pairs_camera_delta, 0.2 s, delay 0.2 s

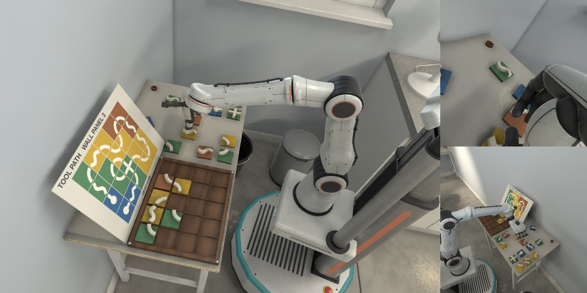R -130 -107 1208, -16 60 79, -8 -80 59, 7, tips 24 46 155, 25 87 157, 9 62 105, -14 57 93, -30 56 84. Base. Camera 930, 11 -63 -77

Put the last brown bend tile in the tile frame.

position x=+8 y=-37 z=+50 rotation rx=+2.8 ry=-5.5 rz=-9.8 grip=-1 thumb thumb_x=+0 thumb_y=+0 thumb_z=+0 index index_x=+0 index_y=-1 index_z=+0 middle middle_x=+0 middle_y=+1 middle_z=+0 ring ring_x=+0 ring_y=+0 ring_z=+0 little little_x=+0 little_y=+0 little_z=+0 | base forward=+0 left=+0 turn_left=+0.0
